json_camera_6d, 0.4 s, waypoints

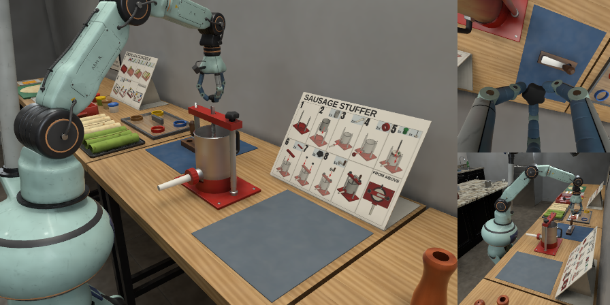R -53 -202 1319, 2 92 40, -41 -36 84, 32, tips 0 -23 146, 21 12 146, -22 12 146. Base. Camera 566, -3 -92 -40
{"arm": {"position": [-0.053, -0.202, 1.319], "rotation": [-0.912, 0.184, -0.367, -0.410, -0.355, 0.840], "gripper": 0.032, "thumb": [0.000, -0.023, 0.146], "index": [0.021, 0.012, 0.146], "middle": [-0.022, 0.012, 0.146]}, "base": [0.000, 0.000, 0.000]}

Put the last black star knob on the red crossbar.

{"arm": {"position": [-0.071, -0.217, 1.248], "rotation": [-0.609, 0.328, -0.722, -0.793, -0.227, 0.566], "gripper": 0.017, "thumb": [0.000, -0.009, 0.140], "index": [0.004, 0.003, 0.138], "middle": [-0.003, 0.000, 0.136]}, "base": [0.000, 0.000, 0.000]}
